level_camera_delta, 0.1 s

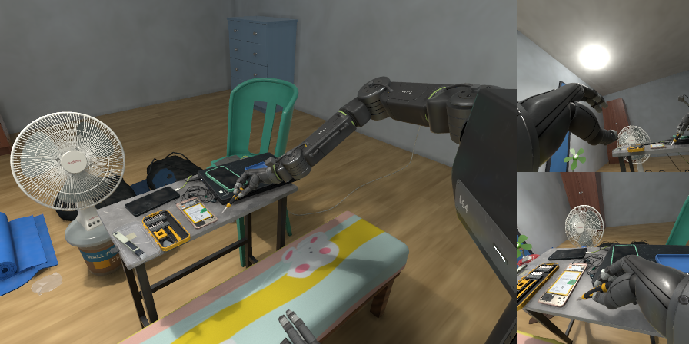R -60 544 811, -64 67 -38, -51 0 86, 6, tips 13 30 104, 21 48 105, 5 49 105, -8 36 46, -19 35 42. L 58 492 327, -43 19 88, 43 90 2, 41, tips 12 -13 105, 20 -66 106, 5 -66 105, -8 -34 55, -18 -33 50. Camera 602, 0 50 87, 100 0 0

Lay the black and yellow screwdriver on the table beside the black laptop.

R502505501503500495494t501506498i498498499m500498499r500499501l500500500 L500500500t500500500r500500500l500500499
